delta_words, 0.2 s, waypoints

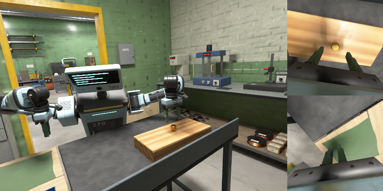R -523 322 740, 0 100 0, 29 0 -96, 16. L 140 323 823, 0 100 -1, -88 0 -47, 72. Base. Camera 463, -2 21 98, 100 8 0

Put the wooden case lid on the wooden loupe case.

R right 0 L left 18 up 26 away 17 tipaway 1 open 6 B500500500
